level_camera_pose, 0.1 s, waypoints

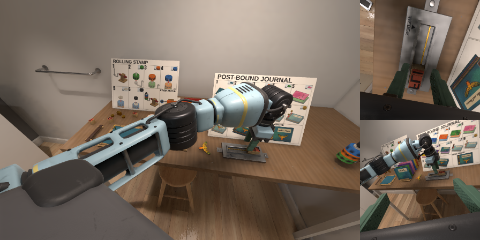R 367 144 -87, -32 28 90, 94 21 27, 110. L 283 407 338, 0 100 0, 16 0 99, 37. Base. Head 30 40. Camera 463, 0 64 77, 100 0 0
R592536228468528590594521527110 L571602335500600500516500599037 B500500500 E500500

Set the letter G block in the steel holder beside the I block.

L561587340497600504522497598043 E496502
